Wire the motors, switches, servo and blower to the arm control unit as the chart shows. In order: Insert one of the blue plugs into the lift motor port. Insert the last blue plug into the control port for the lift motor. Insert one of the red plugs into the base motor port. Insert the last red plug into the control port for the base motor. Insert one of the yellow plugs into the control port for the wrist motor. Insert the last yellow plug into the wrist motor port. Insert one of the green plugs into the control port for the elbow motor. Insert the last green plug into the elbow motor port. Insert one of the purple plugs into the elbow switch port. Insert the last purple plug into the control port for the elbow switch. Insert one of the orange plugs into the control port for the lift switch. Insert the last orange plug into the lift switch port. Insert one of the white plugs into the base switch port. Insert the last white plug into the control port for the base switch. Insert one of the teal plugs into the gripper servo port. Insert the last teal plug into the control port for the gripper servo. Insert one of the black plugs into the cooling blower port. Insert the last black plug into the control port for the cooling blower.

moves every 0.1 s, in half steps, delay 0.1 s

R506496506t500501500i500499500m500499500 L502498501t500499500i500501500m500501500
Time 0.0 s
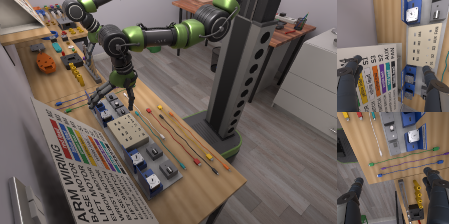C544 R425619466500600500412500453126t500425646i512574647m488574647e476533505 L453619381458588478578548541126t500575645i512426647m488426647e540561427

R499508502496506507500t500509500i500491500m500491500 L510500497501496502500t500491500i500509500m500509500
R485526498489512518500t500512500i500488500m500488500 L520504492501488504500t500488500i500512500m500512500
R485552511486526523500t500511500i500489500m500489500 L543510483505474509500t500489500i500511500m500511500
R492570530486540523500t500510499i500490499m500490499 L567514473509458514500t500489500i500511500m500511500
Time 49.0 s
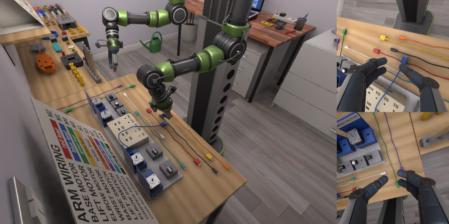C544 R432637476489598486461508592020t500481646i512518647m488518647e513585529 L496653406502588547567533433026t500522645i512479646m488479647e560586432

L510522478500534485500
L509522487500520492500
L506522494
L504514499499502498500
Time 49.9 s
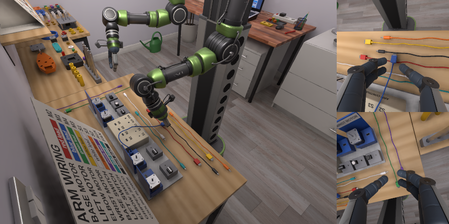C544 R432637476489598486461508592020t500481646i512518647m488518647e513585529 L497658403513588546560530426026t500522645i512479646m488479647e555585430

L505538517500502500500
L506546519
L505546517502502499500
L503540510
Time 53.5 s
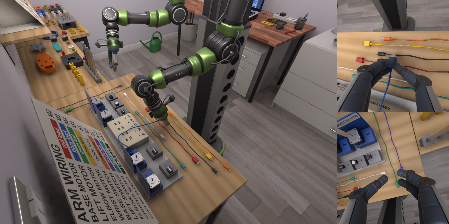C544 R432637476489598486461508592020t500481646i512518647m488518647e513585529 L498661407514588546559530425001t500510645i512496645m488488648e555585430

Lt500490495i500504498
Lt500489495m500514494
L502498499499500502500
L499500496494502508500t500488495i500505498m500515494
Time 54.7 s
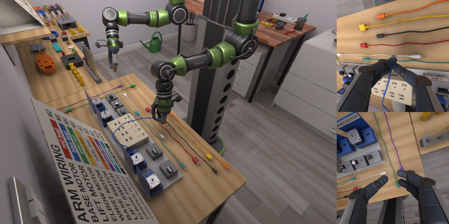C544 R432637476489598486461508592020t500481646i512518647m488518647e513585529 L490649398465592516533528410000t500508644i512499643m488488648e579585442

L441452445464512561500m500522490
L427470432464512559500t500482490i500508496m500522489
L420486424466512559500t500481490i500509496m500523489
L420498424467512556500
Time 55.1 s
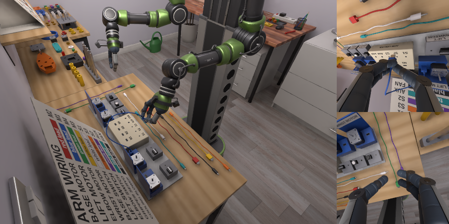C544 R432637476489598486461508592020t500481646i512518647m488518647e513585529 L478644388438578504519519404000t500507643i512500642m488487648e583584445

L431508431472512551500t500481489i500508496m500525488
L446520446477510542500t500480488i500509495m500526487
L464530463485508532500
L479538479489506520500t500479487i500510494m500527486
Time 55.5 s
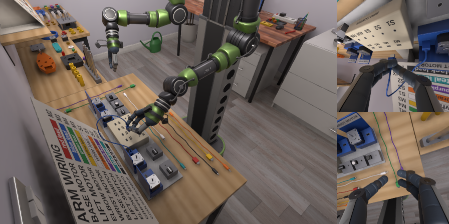C544 R432637476489598486461508592020t500481646i512518647m488518647e513585529 L466646377419559499508509401000t500506643i512501642m488487649e577585443

L491538492495504510500
L497532497t500481490i500508496m500525488
L500520500t500487494i500503499m500521491
L502510501t500492497i500499501m500516493
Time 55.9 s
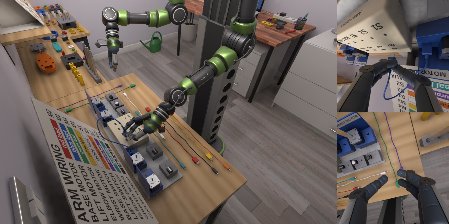C544 R432637476489598486461508592020t500481646i512518647m488518647e513585529 L464652376417555499506507400000t500507643i512501643m488487649e574585441

Lt500491496i500501500m500517493
Lt500488495i500503499m500519492
Lt500485492i500505497m500521490
Lm500522490
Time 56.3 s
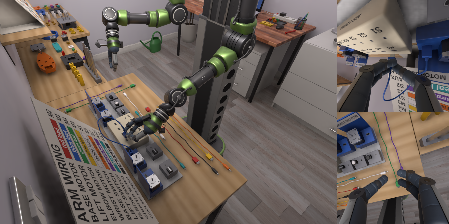C544 R432637476489598486461508592020t500481646i512518647m488518647e513585529 L465653376417555499506507400000t500507644i512500643m488487649e574585441

L502500499t500484492i500506497
L501506498
L501512498501500502500
L501510498
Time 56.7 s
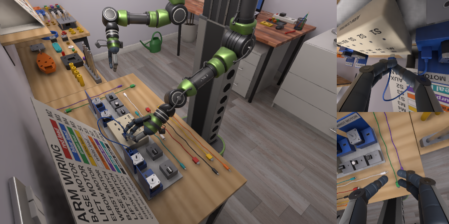C544 R432637476489598486461508592020t500481646i512518647m488518647e513585529 L464654376417555499506507400000t500506643i512500643m488487649e573585441

L502506499
L502504499
L502506501
L502506501
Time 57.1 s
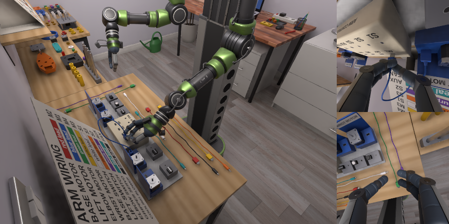C544 R432637476489598486461508592020t500481646i512518647m488518647e513585529 L464655375416554499506507400000t500506643i512500643m488486649e572585440

L502508501t500483490i500507496m500524488
L502510501t500481489i500509495m500526487
Lt500479487i500511494m500528486
L504510501
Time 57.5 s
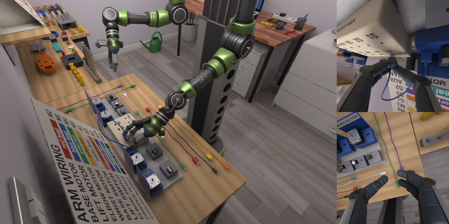C544 R432637476489598486461508592020t500481646i512518647m488518647e513585529 L464655375416554499506507400000t500506643i512501642m488486649e572585440

hold
hold
L502502501
L502494501500500500500
L505494503500500500500
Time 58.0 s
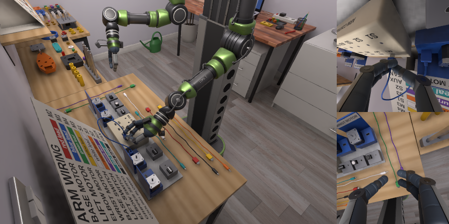C544 R432637476489598486461508592020t500481646i512518647m488518647e513585529 L464655375416554499506507400000t500506643i512501642m488486649e572585440

L507494504499500498500t500481490i500508496m500526488
L507498504t500487493i500504498m500522490
L505500503t500492497i500499501m500517493
L502502501
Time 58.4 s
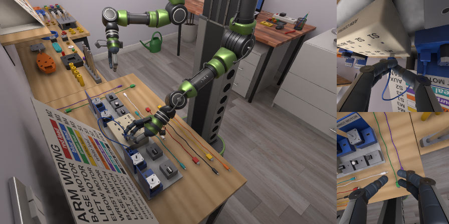C544 R432637476489598486461508592020t500481646i512518647m488518647e513585529 L465654376416555499506507400000t500506643i512501643m488486649e573585441

L502504499t500491496i500501500m500518493
L502506499t500488494i500504498m500520491
L502508501t500485492i500506497m500522490
L502510501t500483490i500507496m500524488
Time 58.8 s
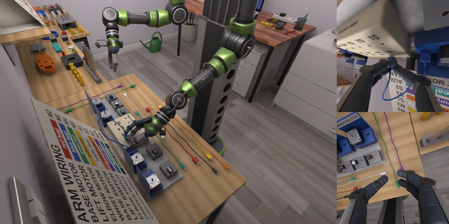C544 R432637476489598486461508592020t500481646i512518647m488518647e513585529 L465655376416554499506507400000t500506644i512500643m488487649e573585441

Lt500480489i500509495m500526487
Lt500478487i500511494m500528486
hold
hold
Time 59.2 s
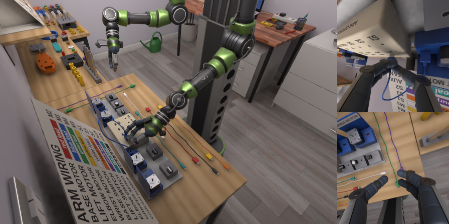C544 R432637476489598486461508592020t500481646i512518647m488518647e513585529 L465655376416554499506507400000t500506643i512502642m488486649e572585440

L502502501t500479487
L502494499500500500500
L498494499500500500500
L493494498499500498500
